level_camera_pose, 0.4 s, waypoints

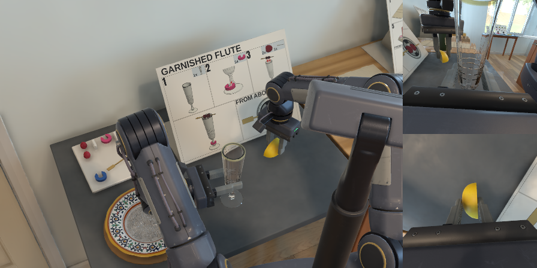R 194 1088 982, 0 100 -1, -76 1 65, 29. L 67 1060 844, 96 0 28, 28 0 -96, 42. Base. Camera 1150, -1 72 69, 100 2 0
R548772495500600499424501565029 L517765461596500528528500404042 B500500500

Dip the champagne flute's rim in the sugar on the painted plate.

R549782496500600500424500565024 L517765461596500528528499404038
